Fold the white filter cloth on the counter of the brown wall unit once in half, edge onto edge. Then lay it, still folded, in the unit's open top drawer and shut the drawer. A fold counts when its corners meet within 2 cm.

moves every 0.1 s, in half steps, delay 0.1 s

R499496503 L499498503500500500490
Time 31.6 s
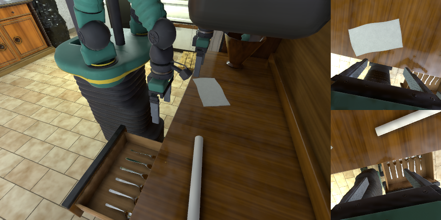C544 R496601356500600500468500405110e451477388 L539592418500600500467500405110e493485468

L502504508498496496500
L508512516497488490479
L516522526498480483500
L520530535498476479500
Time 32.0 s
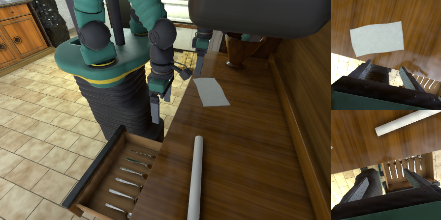C544 R497601356500600500468500405110e451477388 L541594420505600499473501404085e492484469

L515524528496480484500
L506510515498490492500e502498508
Le513500511
L506506512499494494484
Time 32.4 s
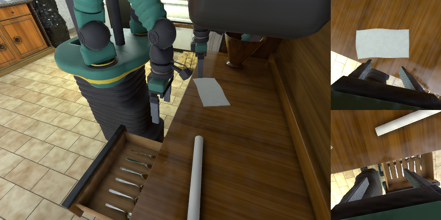C544 R496601356500600500468500405110e451477388 L543599424514599499484501401085e490483469

L516520526497484486500
L515522528496482484500
L506510515497490490500e502500504
Le513500511
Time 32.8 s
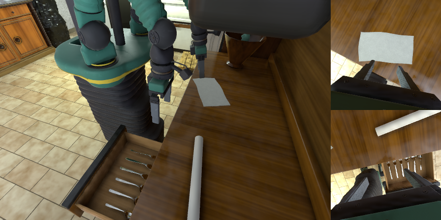C544 R496601356500600500468500405110e451477388 L546603428522597499494500400069e490483470

L506504512499492494484
R499498503 L517518529499482485500
L524530546497478481493e497506486
L529536561497482486500
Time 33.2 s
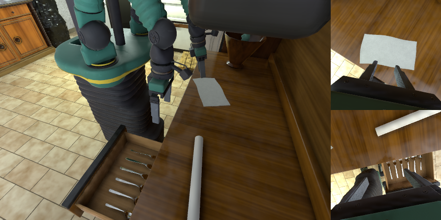C544 R497601356500600500468500405110e451477388 L549606432529596501503500400048e490483470

L537540576498490492500
L542540586
L542538586
L537536576
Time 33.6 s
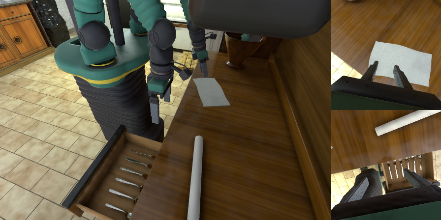C544 R496601356500600500468500405110e451477388 L557615448534594502509499400048e495485469

L525538557
L514538536
L506530517
L502514508
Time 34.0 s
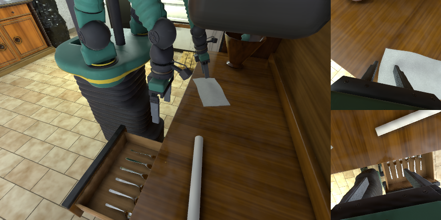C544 R496601356500600500468500405110e451477388 L562624458534594502509498400048e503491467

L499500503
hold
hold
hold
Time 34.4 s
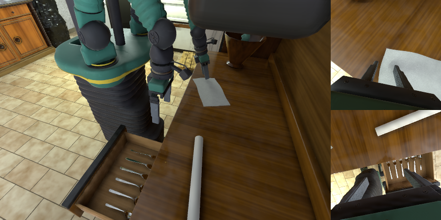C544 R496601356500600500468500405110e451477388 L562624458534594502509499400048e503491467

hold
L497496504
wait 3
L498500501
L499504498
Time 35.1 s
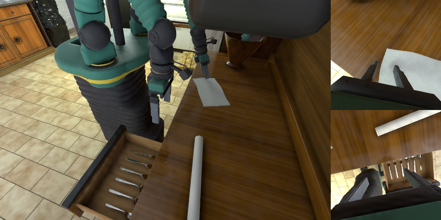C544 R496601356500600500468500405110e451477388 L562624458534594502509499400048e503491467

L499506498
L499506498
L498506496499500498500
L498506496
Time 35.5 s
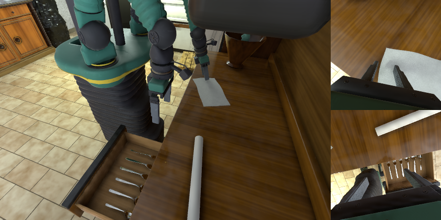C544 R496601356500600500468500405110e451477388 L562626458534594502509499400048e503492465

L498506496
L498506496
L499506498
L498506501
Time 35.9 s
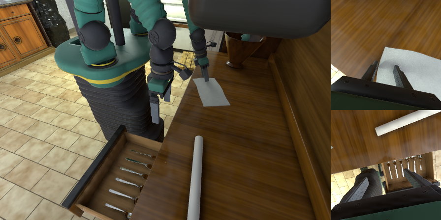C544 R496601356500600500468500405110e451477388 L562628456535594501509498400048e503494463

L499504503
L499504503
L499504503
L499498503
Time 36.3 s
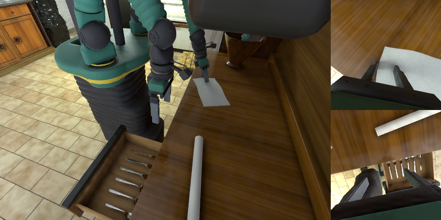C544 R496601356500600500468500405110e451477388 L562629456535594501509498400048e504495461

hold
L499498503
hold
hold
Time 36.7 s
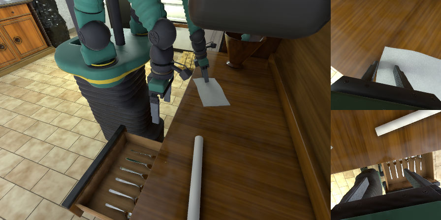C544 R496601356500600500468500405110e451477388 L562629456535594501509498400048e504495461

hold
L499500503500500500496
L499502503500500500492
L498502501500500500493
L498502501500500500490
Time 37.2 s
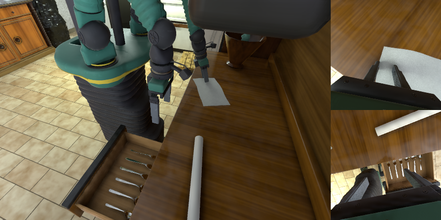C544 R496601356500600500468500405110e451477388 L562629456535594501509498400038e504495461

L498502501500500500490
L498502501501500502490
L499502498
L499502498500500500492
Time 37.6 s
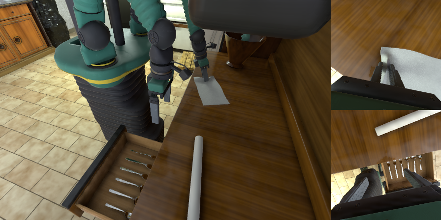C544 R496601356500600500468500405110e451477388 L562629455534594501509498400021e504495462

L499502498
L498502501500500500494
L499502498
L499502498503500501495
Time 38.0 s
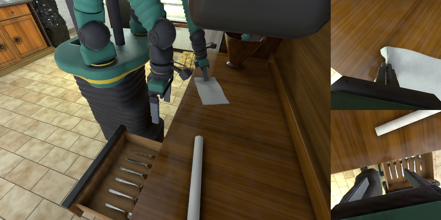C544 R496601356500600500468500405110e451477388 L562629454535594501509497400005e504495461

L499502498
L500502496500500500500
hold
L499500498
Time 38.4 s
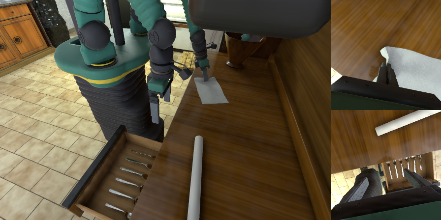C544 R496601356500600500468500405110e451477388 L562629454535594502509498400002e504495461

hold
hold
L501478488
L501456477
L500444466503500501500
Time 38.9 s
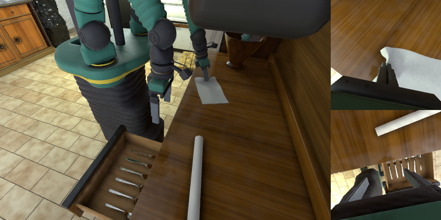C544 R497601356500600500468500405110e451477388 L563625451535594501509498400002e502493463

L500446457
L501456441
L504468430500502500500
L505482423
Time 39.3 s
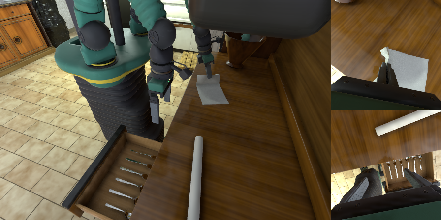C544 R496601356500600500468500405110e451477388 L563616441534594502509499400002e500490465

L503496422
L502510425e518532470
L501518428e526538471
L504522442e525538474
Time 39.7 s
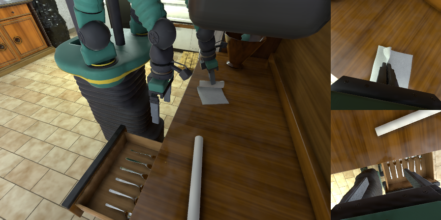C544 R496601356500600500468500405110e451477388 L564617422534594503508500400002e502496458

L502526456e522534477
L502528465
L501528470
L500528473e515534481
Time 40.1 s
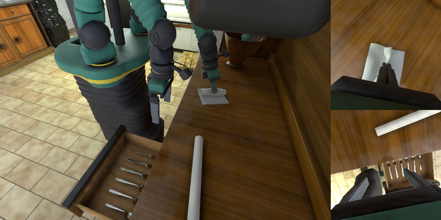C544 R496601356500600500468500405110e451477388 L565623414534594503508500400002e505501455

L500524478e519532488
L501514488
hold
hold
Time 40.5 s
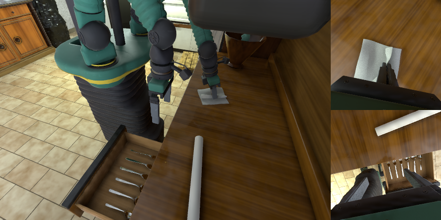C544 R496601356500600500468500405110e451477388 L565628410534594502508500400002e508507452

hold
hold
hold
L499496498
L499496494
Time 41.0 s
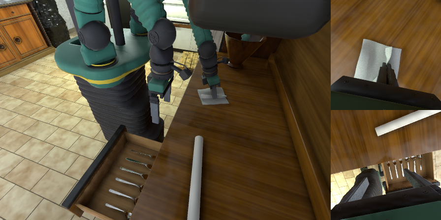C544 R496601356500600500468500405110e451477388 L565628410534594502508499400002e508507452

L497496495
L497496495
hold
hold
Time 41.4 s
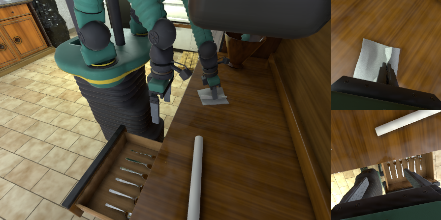C544 R496601356500600500468500405110e451477388 L565627409534594502508500400002e508508451

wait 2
L500496500500500500511
L498496496500500500524
L499498489
L499498485500500500539
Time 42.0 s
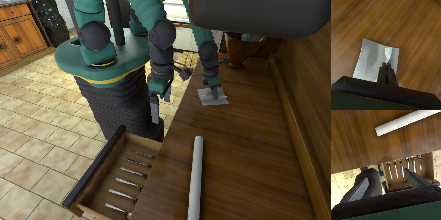C544 R496601356500600500468500405110e451477388 L565627408534594502508500400002e508508451

L501496484e511514499
L500496482500500500540e510514497
L502496481500500500538
L500496478
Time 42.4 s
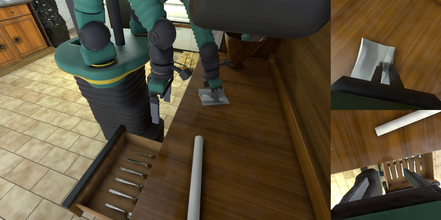C544 R496601356500600500468500405110e451477388 L565627404534594503508500400027e509510450

L501496475
L502494470e509522491
L501490468e510522493
L500480470e507516496
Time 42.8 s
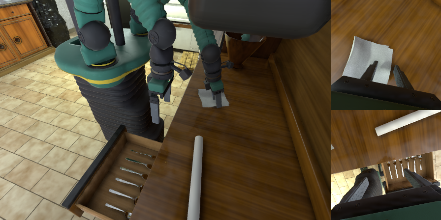C544 R496601356500600500468500405110e451477388 L566627398534594503508500400050e510514448

L501458479e498496501
L500438491e490478507
L488428508
L475430531
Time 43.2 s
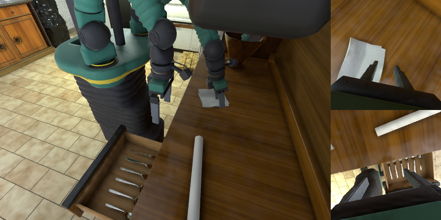C544 R497601356500600500468500405110e451477388 L566619393534594503508500400050e509513448

L460442557
R501496506500500500493 L448458579
R518500522499496498500 L446466591
R537502542499490494486 L449470596
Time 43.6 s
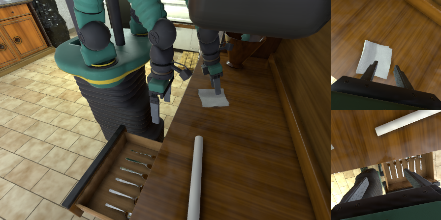C544 R497601356500600501468500405103e452477388 L557607405535594502508499400050e500494460

R558506560498486492500 L458474603501498502500
R571508572497482490488 L470476608
R577508579499482489500 L484480609
R577508579499482489489 L496482610
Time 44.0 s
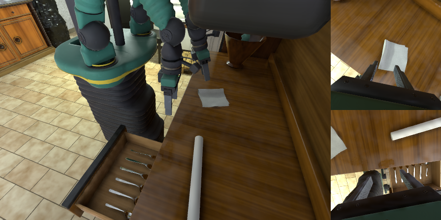C544 R508603367505600499477501403080e455478390 L550602423535594502508499400050e494485470

R577508579499480489500 L508484611
R576508578499480489488 L517484611
R576508578499482489500 L520486609
R576508578499482489488 L522486608
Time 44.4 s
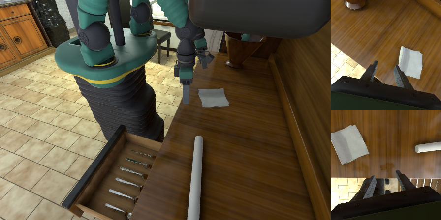C544 R524605383511599500491501400058e463480392 L551599446534594502508499400050e488478482

R576510578499480489500 L524486607
R576510578499480489496 L523486605
R574512579500486491500 L520486604
R573514577501492493500 L519486598
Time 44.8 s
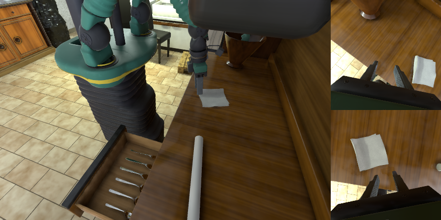C544 R541608400518598501505500400042e473485396 L556596468534594502508499400050e485476491

R571518576 L516488579
R569522572 L512490557
R562526563 L505492531
R549528551
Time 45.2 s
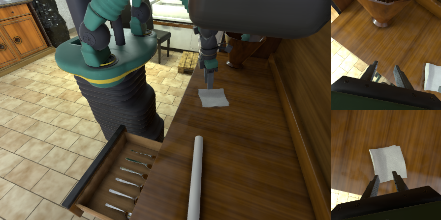C544 R556612416520598502508500400042e485493403 L560594485534594502508499400050e483475497

R533534533
R517536516
R505522504
hold
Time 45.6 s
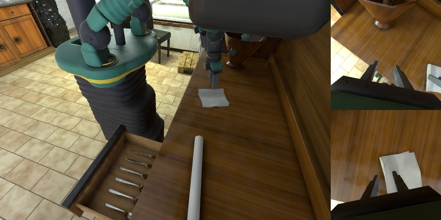C544 R565621425520598502508500400042e493502409 L561594487534594502508499400050e483475497

hold
hold
hold
hold
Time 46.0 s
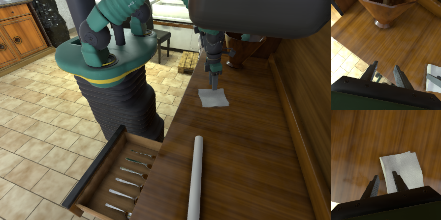C544 R565621425521598502508500400042e493502409 L561594487534594502508500400050e483475497

R496496497 L496496497
R496494497
L496496497
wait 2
R495508491
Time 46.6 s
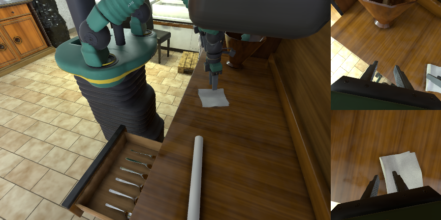C544 R565621425521598502508500400042e493502408 L560594486534594502508500400050e483475497

R496518484500502500500
R496522484
R497522490
R497520495
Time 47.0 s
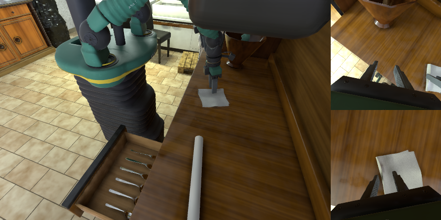C544 R564625422521598502507500400042e494504408 L560594486534594502508500400050e483475497

R496518497499500498492
R496510502
R497502506500500500491
R497498506
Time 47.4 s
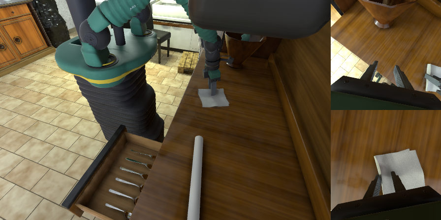C544 R564628422521598501507500400027e496506408 L560594486534594502508500400050e483475497

R497496506500500500492
R497496506
R497496506500500500492
R498496505
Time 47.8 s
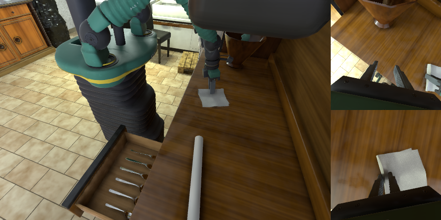C544 R564628424521598501507500400008e496506410 L560594486534594502508500400050e483475497

R498498505500500500495
R497498506
hold
R496496502
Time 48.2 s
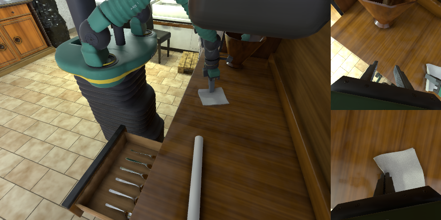C544 R564628425521598501507500400002e496506410 L561594486534594502508500400050e483475497

hold
R498496501500500500490
hold
R497498499
R497490495
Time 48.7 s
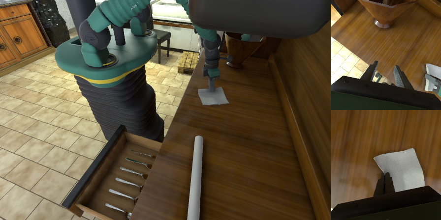C544 R564628426520598501507500400002e496506411 L560594486534594502508500400050e483475497

R497466486
R498442479
R499424471
R498416465
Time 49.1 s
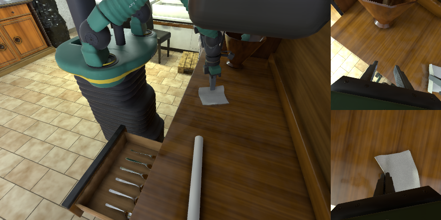C544 R564620423521598501507499400002e492500407 L561594486534594502508500400050e483475497

R492416459500500500500
R484422452500502500500
R469432440500508500500
R454444429501516502500
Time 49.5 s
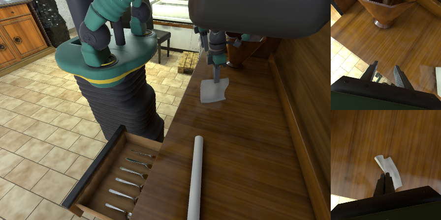C544 R562604413521598501506499400002e482491402 L561594486534594502508500400050e483475497

R441460420501520502500
R432472416500522500500
R428480413500522500500
R428482413501522502500
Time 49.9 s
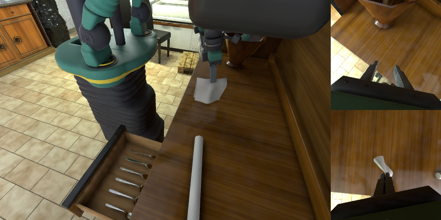C544 R550596397522598498492500400002e470483397 L560594486534594502508500400050e483475497

R429484415501522502500
R427486416499522503500
R425488415498522501500
R425490415500520500500
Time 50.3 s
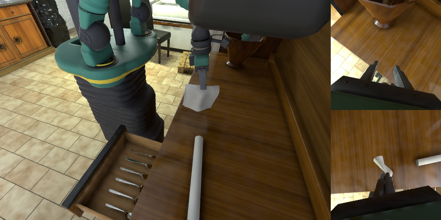C544 R537593381521598496478500402002e462479395 L560594486534594502508500400050e483475497

R426492417500514500500
R425496420499508503500
R425498420
R425498420
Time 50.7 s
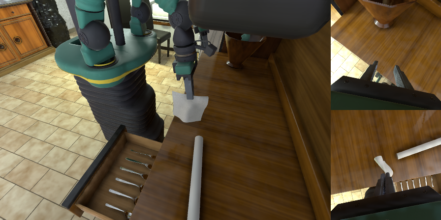C544 R522592363520598493468500405002e453476394 L560594486534594502508500400050e483475497

R425500420
R423502421500502500500
R423504421
R423506421
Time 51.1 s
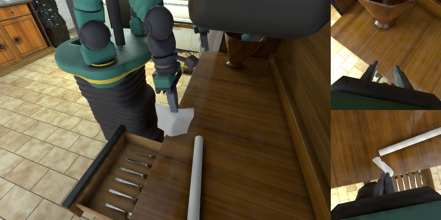C544 R504593344520598494467501406002e447476389 L560594486534594502508500400050e483475497

R424506422
R424504422
R423504421
R423506421
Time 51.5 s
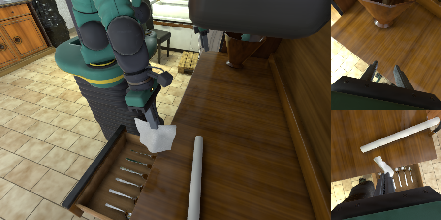C544 R488595327520598494467501406002e444477381 L560594486534594503508500400050e483475497

R424508422e481516451
R424516427
R422528432
R427544441
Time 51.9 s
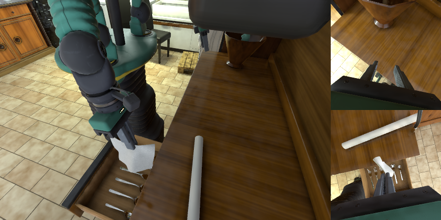C544 R474597312520598494467501406002e441480373 L560594486534594503508500400050e483475497

R433562453
R441578468
R449590484
R460596496
